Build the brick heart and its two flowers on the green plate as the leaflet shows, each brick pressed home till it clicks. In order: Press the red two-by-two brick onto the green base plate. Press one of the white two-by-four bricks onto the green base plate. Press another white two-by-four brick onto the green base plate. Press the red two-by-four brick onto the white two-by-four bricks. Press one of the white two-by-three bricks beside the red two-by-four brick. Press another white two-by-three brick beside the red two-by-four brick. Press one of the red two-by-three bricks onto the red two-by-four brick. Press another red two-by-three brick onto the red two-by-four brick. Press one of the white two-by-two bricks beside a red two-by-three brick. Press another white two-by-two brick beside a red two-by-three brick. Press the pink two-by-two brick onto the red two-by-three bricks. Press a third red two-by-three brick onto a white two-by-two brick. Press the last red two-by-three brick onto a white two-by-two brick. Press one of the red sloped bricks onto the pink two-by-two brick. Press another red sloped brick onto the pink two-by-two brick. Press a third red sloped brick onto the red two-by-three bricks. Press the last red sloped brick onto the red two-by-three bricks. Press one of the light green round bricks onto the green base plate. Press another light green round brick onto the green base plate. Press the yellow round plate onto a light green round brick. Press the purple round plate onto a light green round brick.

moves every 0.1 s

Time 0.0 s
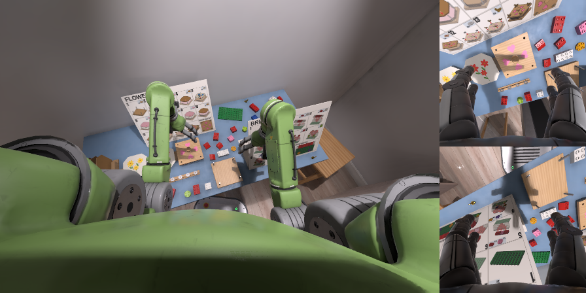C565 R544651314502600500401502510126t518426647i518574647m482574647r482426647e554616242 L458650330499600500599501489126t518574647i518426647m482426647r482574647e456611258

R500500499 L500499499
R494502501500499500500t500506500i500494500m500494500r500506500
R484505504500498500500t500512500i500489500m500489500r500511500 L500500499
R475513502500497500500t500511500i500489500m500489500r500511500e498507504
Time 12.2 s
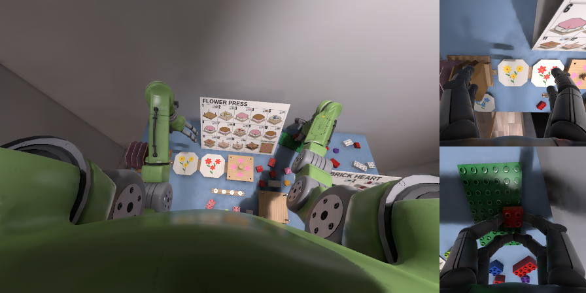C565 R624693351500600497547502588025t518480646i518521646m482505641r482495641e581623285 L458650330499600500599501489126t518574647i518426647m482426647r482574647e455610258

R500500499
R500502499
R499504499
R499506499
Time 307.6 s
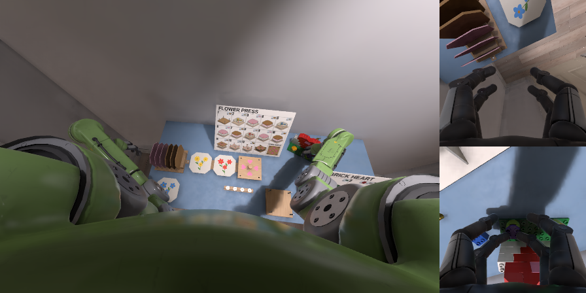C565 R639711328504600501414503551047t518468647i518531647m482514643r482486643e586631273 L391670311501600500446500416058t519537646i518463647m482463647r482537646e446626260

R500500499
hold
R499501498
hold
R498501499
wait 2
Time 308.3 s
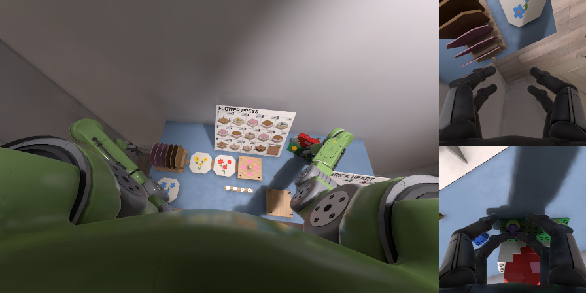C565 R639711329504600502414503551047t518468647i518531647m482514643r482486643e586631273 L391670311501600500446500416058t519537646i518463647m482463647r482537646e446626260

R499503499
R499505499
R499507499
R499509498
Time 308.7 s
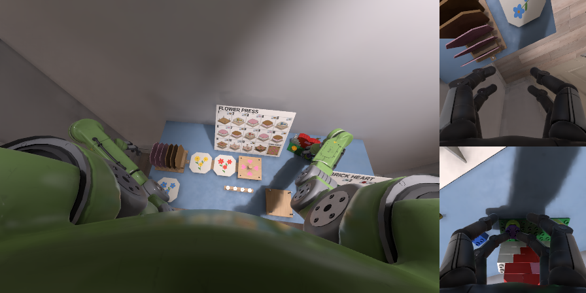C565 R640712329505600502414503551047t518468647i518531647m482513643r482486643e587631274 L391670311501600500446501416058t519537646i518463647m482463647r482537646e447626260

R499511498
R499511498
R499511498
hold
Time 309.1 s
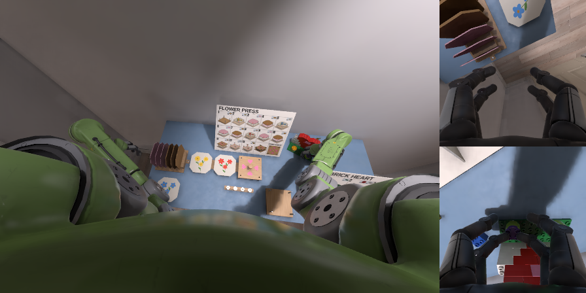C565 R641713330505600503414503551047t518468647i518531647m482514642r482486642e588631274 L392670312501600500446501416058t519537646i518463647m482463647r482537646e448626261

hold
R499508498m500490497r500510497
R499506498m500496499r500504499
R500504498m500501500r500499500
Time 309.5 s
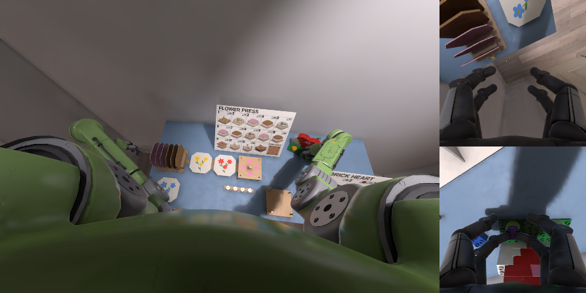C565 R640713329505600502414503551047t518468647i518531647m482514642r482486642e587631273 L391670311501600500446501416058t519537646i518463647m482463647r482537646e447626260

R499503498t500498500i500502500
R499502498t500497500i500503500m500502501r500497501
R499500498t500497500i500504500m500503501
R499490498t500494500i500506500m500510502r500490502
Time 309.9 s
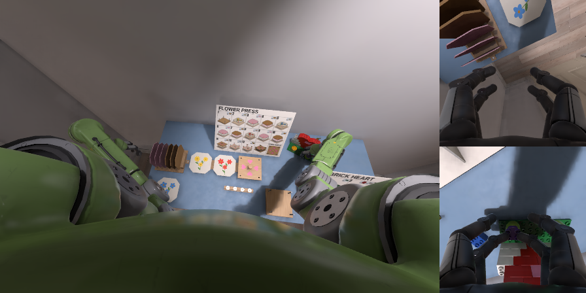C565 R639712328504600502414503551053t518465647i518534647m482516642r482484642e586631273 L391670311501600500446500416058t519537646i518463647m482463647r482537646e446626260

R500477497m500522504r500478504
R504463492t500498500i500502500
R506455485499500501500t500501500m500512502r500488502
R506448483498499502500m500505501
